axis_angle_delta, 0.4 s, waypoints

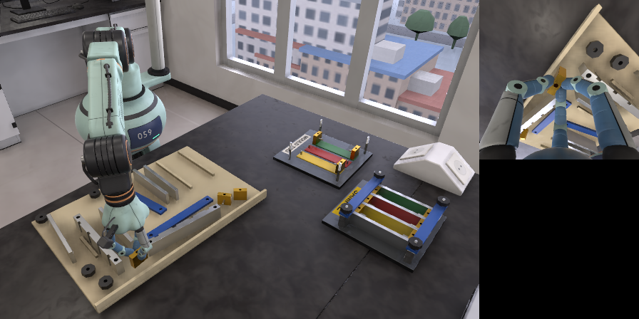R 589 -392 88, 6 0 -100, -100 -4 -6, 9, tips 0 -17 147, 9 7 144, -6 7 145. Base. Camera 1130 -659 733, -54 61 -58, 75 66 0

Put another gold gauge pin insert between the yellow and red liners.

position: -0.3 6.4 5.0; rotation: 0.00 -0.01 1.00 17.5; gripper: 0.0; thumb: 0.0 1.0 -0.5; index: -0.2 -0.7 -0.2; middle: 0.3 -0.9 -0.3
